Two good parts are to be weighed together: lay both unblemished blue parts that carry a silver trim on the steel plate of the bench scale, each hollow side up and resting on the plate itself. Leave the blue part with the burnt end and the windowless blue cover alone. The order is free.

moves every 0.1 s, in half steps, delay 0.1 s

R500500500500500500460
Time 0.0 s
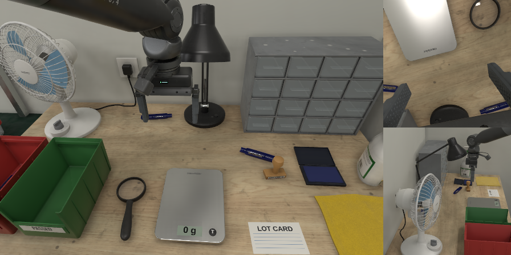C539 R484584364501600500400501508110e435492283

R488506500500502500460
R469518501500506500460
R448532508500516500500
R435544515500528500500
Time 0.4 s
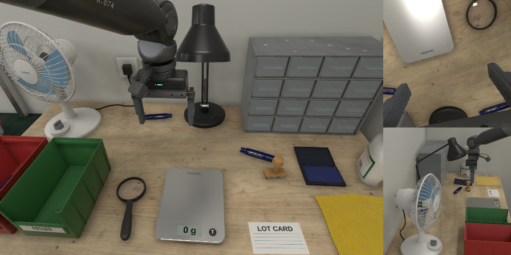C539 R480586364501600500401501511110e434492282

R430548529500538500460
R438550542500542500463
R448550556500542500500
R458550568500542500500
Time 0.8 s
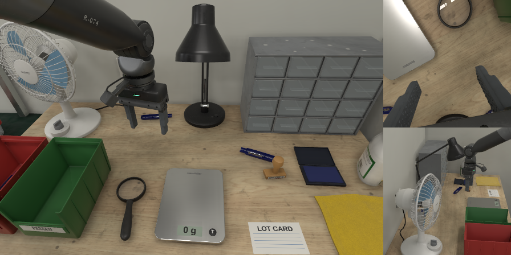C539 R466597372501600500408501540070e433494289

R469546576500542500500
R478542582500542502500
R482540582502542500500
R484540584502542500500
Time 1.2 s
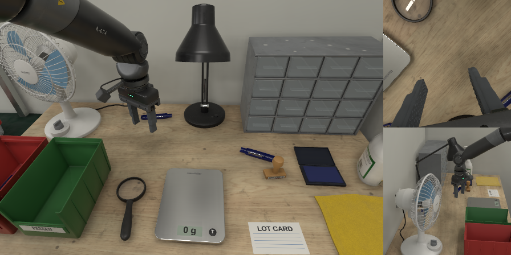C539 R461606388500600499424501565060e435500304

R484540584502540500500
R486540585500540500500
R486538585500542500500
R486538585500542500500
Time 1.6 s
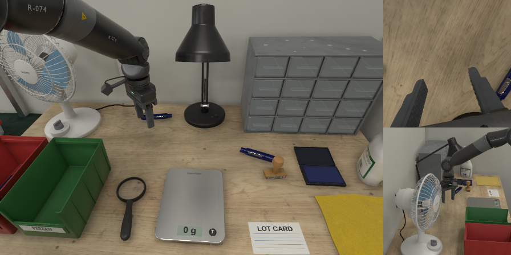C539 R458614405500600499445501584060e434509320

R486540585502542500500
R486540585502540500500
R484540584502540500500
R486540585500542500500
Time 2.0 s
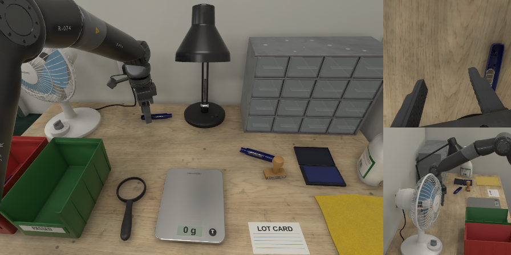C539 R455622422500600499471500596060e432521334

R485538579500538500500
R488534571500530498500
R491524555502518498500
R493518539502508500500
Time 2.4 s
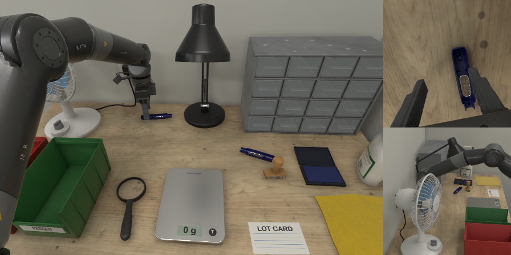C539 R452629436500600499493501600060e430535346

R496508522502502500500
hold
hold
hold
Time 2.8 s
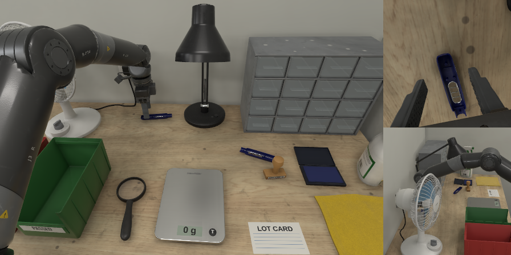C539 R452630439500600500494500600060e430538348

R504500501
R520506503
R536514506
R540522505
R534528504
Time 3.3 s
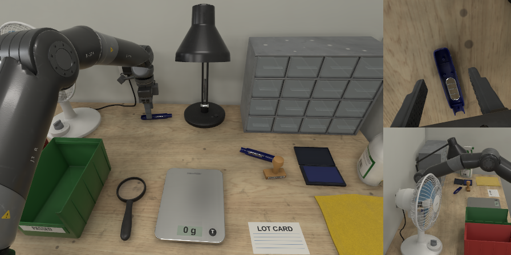C539 R456631440500600500493500600060e433540349

R520526503
R508522501
hold
R500504498
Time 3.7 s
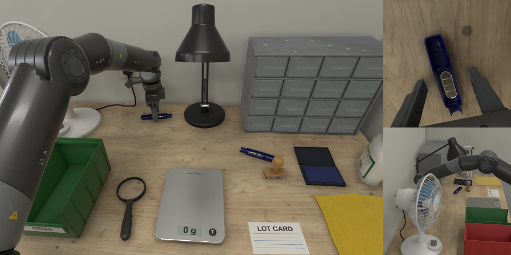C539 R459636440500600500493500600060e435543350

hold
R500500500500500500462
hold
hold
hold
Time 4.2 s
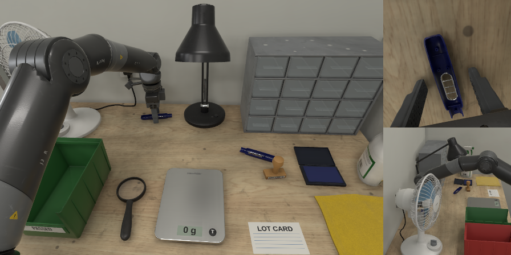C539 R459637440500600500493500600060e435543350

hold
hold
hold
hold
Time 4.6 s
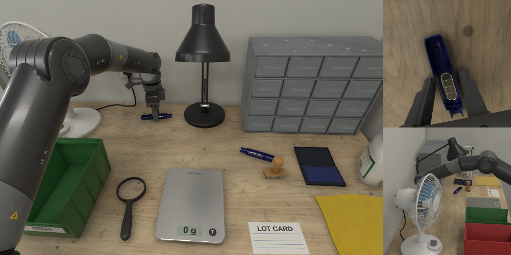C539 R459637440500600500493500600027e435543350

hold
hold
R500500500500500500494
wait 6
R501480496
R502460488
R505452456
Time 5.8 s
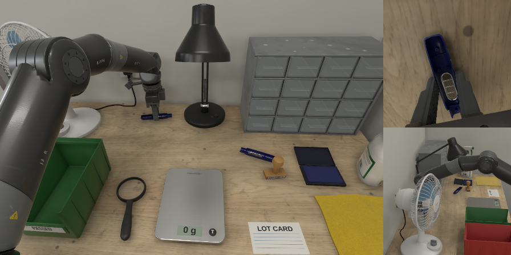C539 R460634440500600500493500600026e434540349

R509466420500502500500
R515476395500504500500
R519486388498506500500
R523490384498506500500
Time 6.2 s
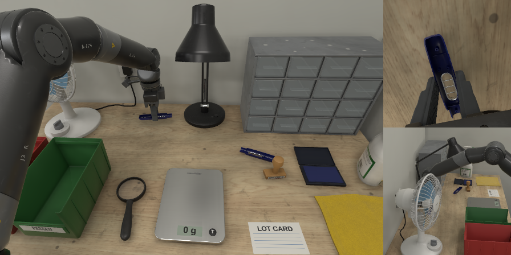C539 R462628424500600501495499600026e434524337

R525490385498506500500
R527490385498506500500
R527490385498506500500
R529490385500506500500
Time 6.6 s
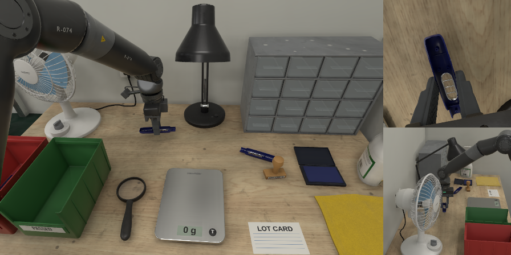C539 R467627401500600500500500600026e434511323

R535490388500506500500
R542492392498506500500
R550492395498506500500
R559492400500506500500
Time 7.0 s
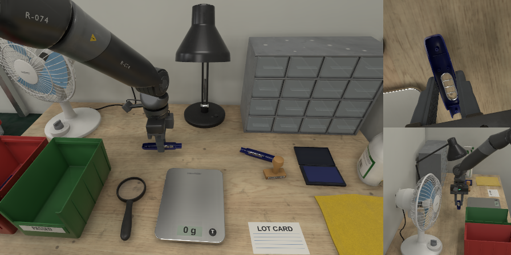C539 R475625379500600500504500600026e436503310

R568494406500506500500
R575498415
R573504425498504500500
R562516441
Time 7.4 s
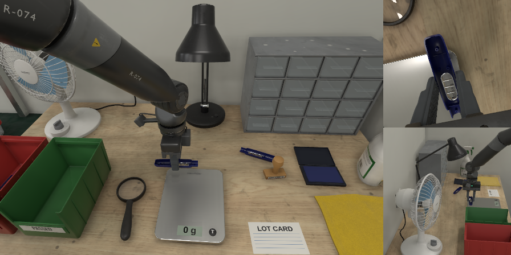C539 R488624361500600500507500600026e440500302

R546526457e533506499
R524530478
R510526491
R502520500
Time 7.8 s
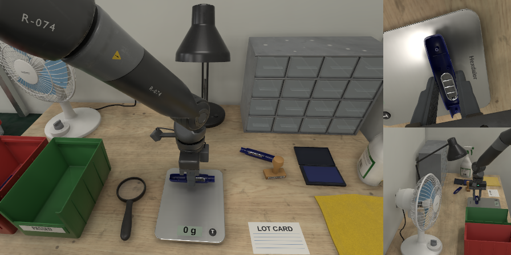C539 R496629353500600500508500600026e445501302

R502514500
R500510500
R500508500
hold
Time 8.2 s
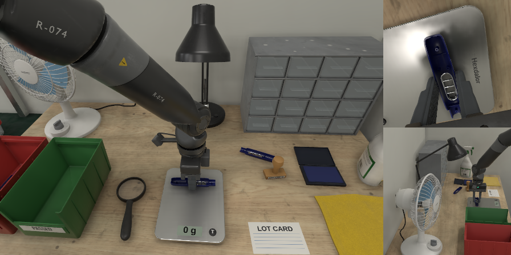C539 R496632353500600500508500600026e446502304

hold
hold
hold
R500502500
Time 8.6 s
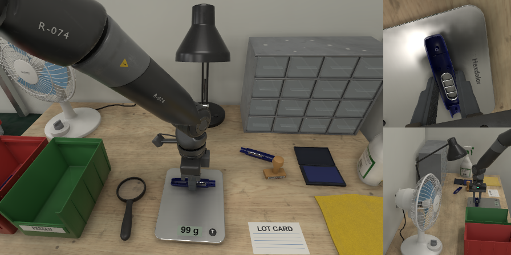C539 R497633353500600500508500600026e446502304

R500504500
R500500500
hold
hold
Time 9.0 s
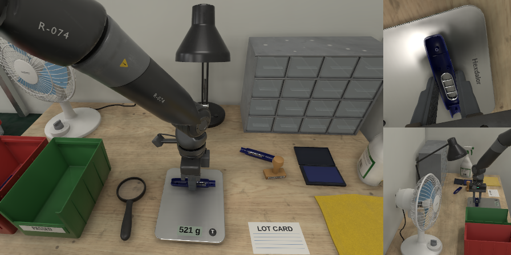C539 R497633353501600500508500600026e446502304

hold
hold
hold
R500500500500500500520
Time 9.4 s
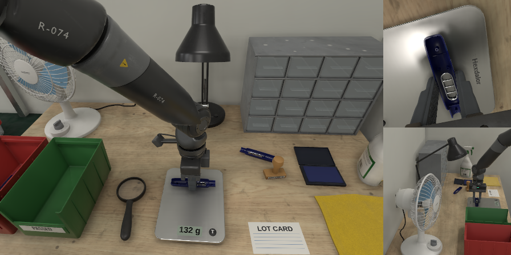C539 R497633353501600500508500600026e446502304

hold
hold
hold
hold
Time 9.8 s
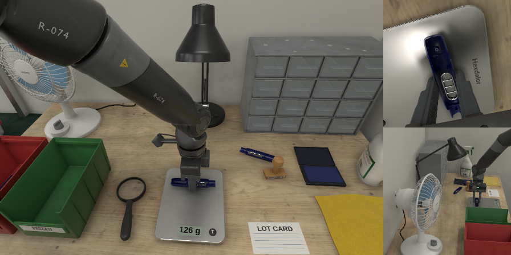C539 R497633353501600500508500600031e446502304

hold
hold
hold
R502480500
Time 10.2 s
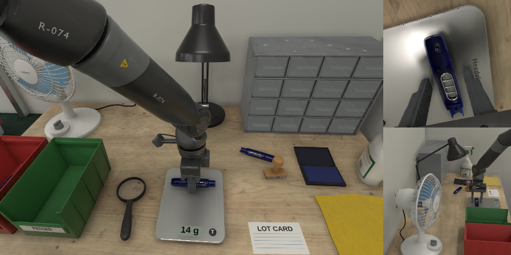C539 R497633353501600500508500600046e446502304

R508462503500502500500
R530448517502506502500
R556452532501510506514
R578470543501516508500
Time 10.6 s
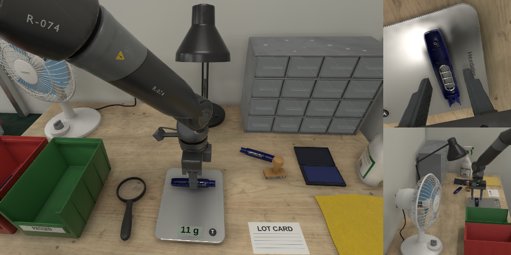C539 R499627354500600500510500600046e445501302

R587490549501520508500
R592508554502522511500
R592516554502522511500
R592522556503522509500
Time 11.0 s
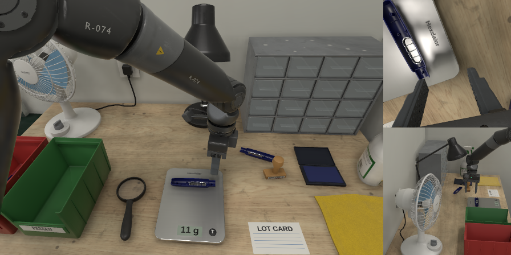C539 R518623365493600501524500597060e459512313

R588520557505522507500
R584516557505520509500
R576512555505518509500
R565510549503516507500
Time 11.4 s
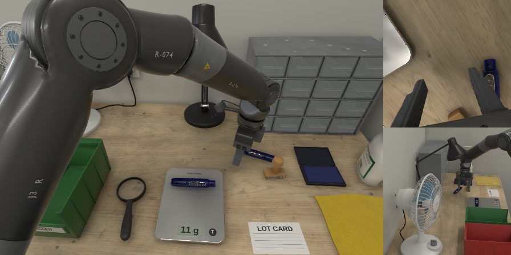C539 R533627375488599504536500593060e469522320

R552506541504512503500
R535504530504508501500
R523502522
R510500512
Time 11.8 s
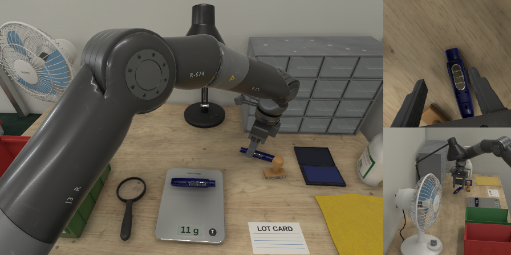C539 R544628384485599508545500590060e478534325

R503500505500500500500
R500498500
hold
hold
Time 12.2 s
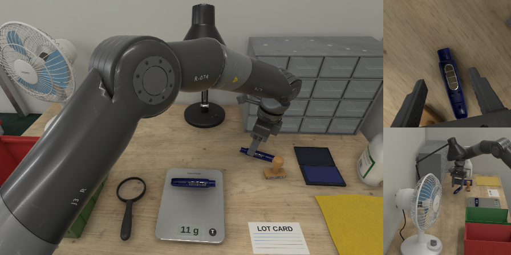C539 R545628385485599508545500589060e479535325

R506514501
R510526502
R510536500
R506530499
R502524498
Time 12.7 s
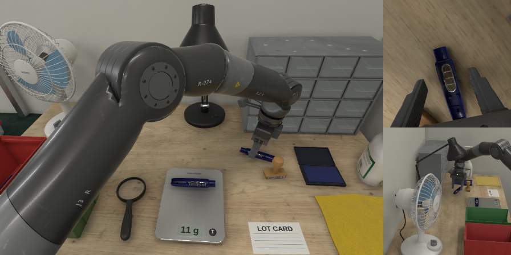C539 R547633385485599508544500590060e481539326

R500518500
R500510500
R500504500
hold
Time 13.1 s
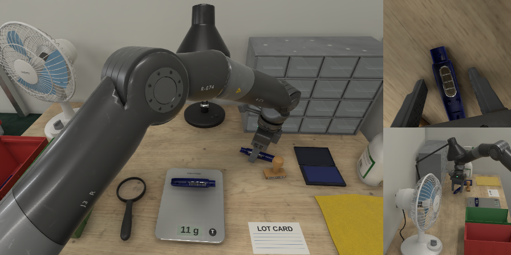C539 R547636385485599508545500590060e481540326

R500498500500500500462
hold
hold
hold
hold
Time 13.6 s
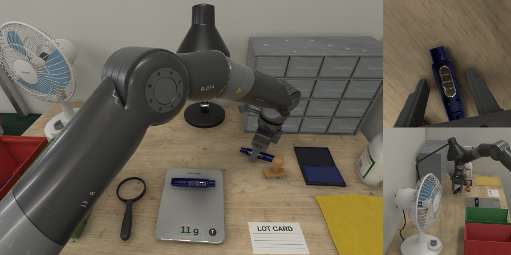C539 R547636385485599508545500590045e481540326

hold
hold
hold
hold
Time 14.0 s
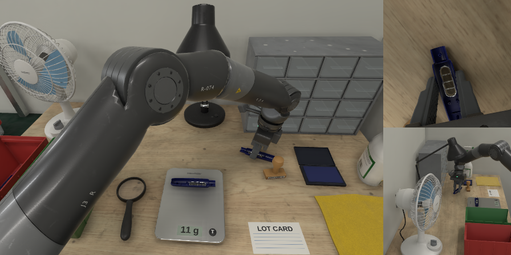C539 R547636385485599508545500590026e481540326

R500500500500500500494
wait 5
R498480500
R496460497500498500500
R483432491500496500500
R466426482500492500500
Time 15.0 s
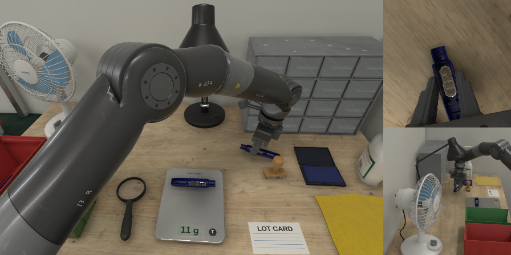C539 R546630384485599507544500590026e479536325

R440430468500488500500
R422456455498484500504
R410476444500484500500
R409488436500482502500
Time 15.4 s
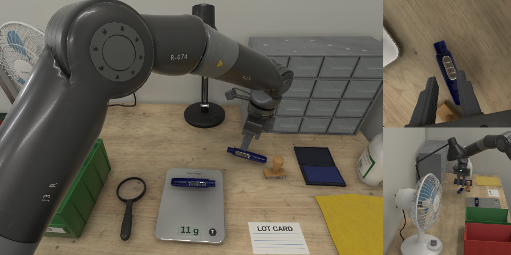C539 R532620376485599506535499594027e468520317

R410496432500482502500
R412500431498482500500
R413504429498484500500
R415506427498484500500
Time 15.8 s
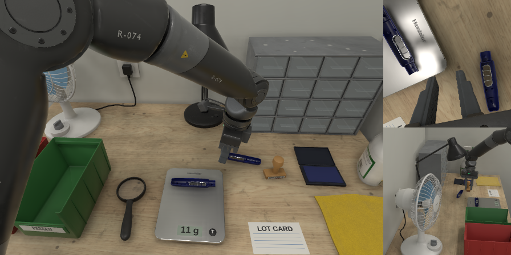C539 R514620362484599504523499597021e457508307

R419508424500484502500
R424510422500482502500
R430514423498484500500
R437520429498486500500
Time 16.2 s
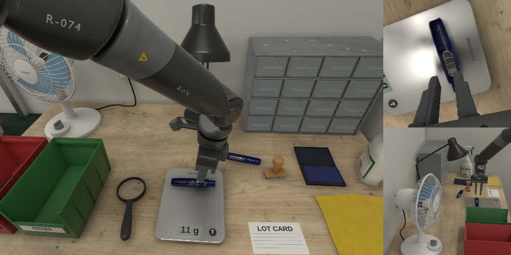C539 R499622347484599502512500599021e449500297

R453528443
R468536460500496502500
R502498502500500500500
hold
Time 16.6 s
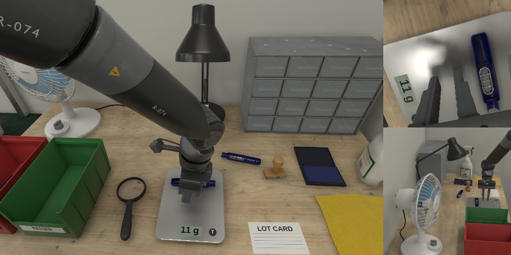C539 R492627339483599502508500600021e447498294

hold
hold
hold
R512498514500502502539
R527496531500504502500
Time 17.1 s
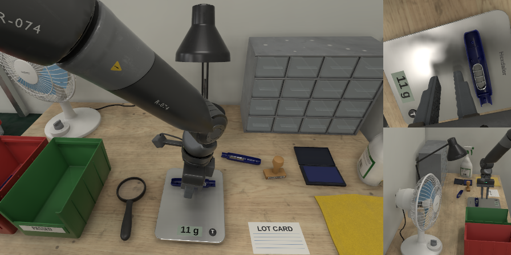C539 R494624341484599502509500600021e447498294

R546496550501506506500
R558494564501510508500
R567492574501512508500
R570490579503514509500
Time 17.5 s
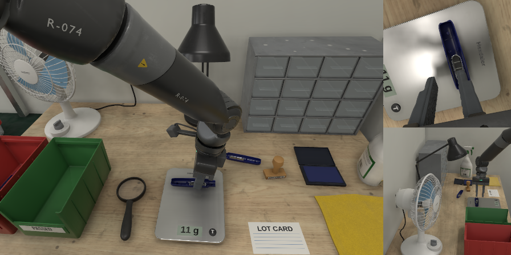C539 R503623352479598503514500599038e455505303

R572492579502514511500
R572494579502514511500
R568494576503514509500
R563494571503512509500
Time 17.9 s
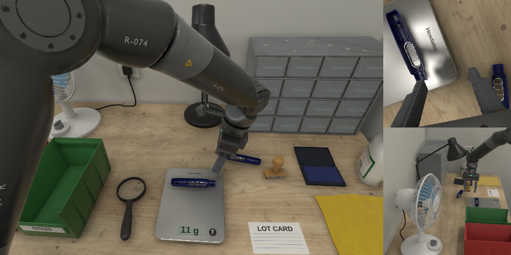C539 R517622368473596506523501597060e466516313

R553496560503510507500
R545496548503508505500
R531496534
R522500524502502502500
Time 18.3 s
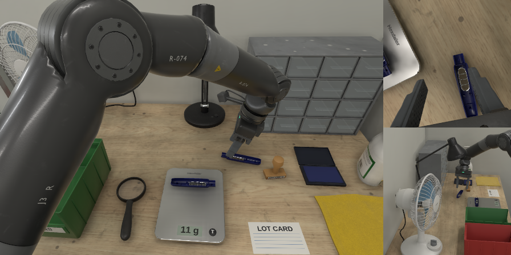C539 R527620379470595509529501596060e473525319

R510500512
hold
R500498502
hold
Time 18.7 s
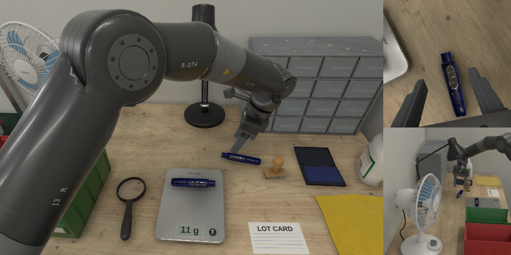C539 R529621381469595509530500595060e475526319

hold
R511516496
R521536493
R528550492
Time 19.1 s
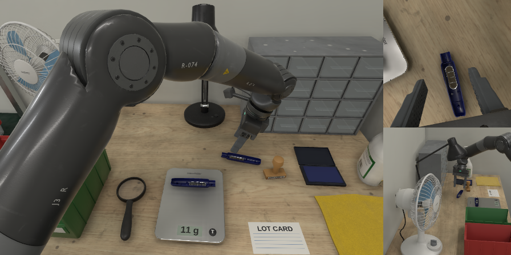C539 R531623381469595509530500595060e477528320

R523552494500500498500
R517548495
R511542496
R504530499
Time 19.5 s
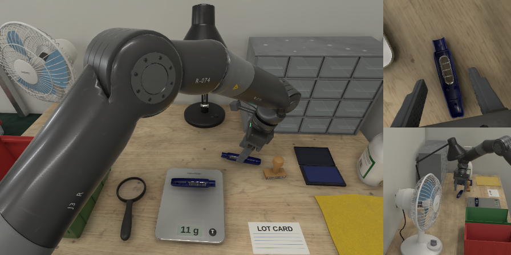C539 R535632380469595509530500596060e480533321

R502522500
R500510500
R500504500
hold
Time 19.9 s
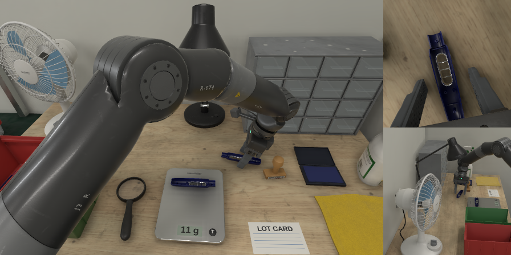C539 R536636380470595509530500596060e481535322

R500500500500500500462
R500498500
hold
hold
hold
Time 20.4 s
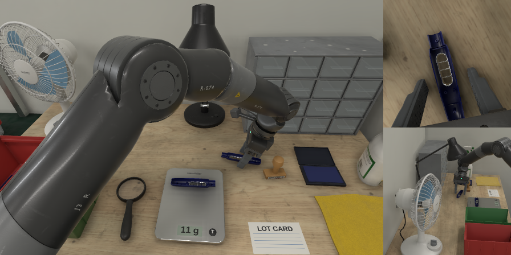C539 R535636380470595509530500596048e481535322

R500500500
hold
hold
hold
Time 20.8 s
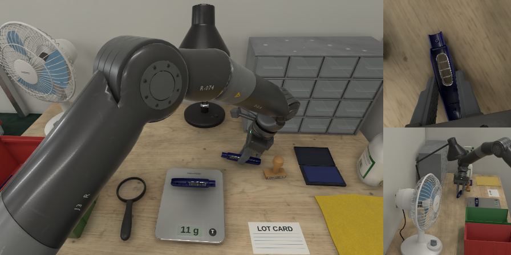C539 R535636380470595509530500596025e481535322

R500500500500500500495
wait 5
R498480500
R495458495
R478438476500498500500
R459438455500494500500
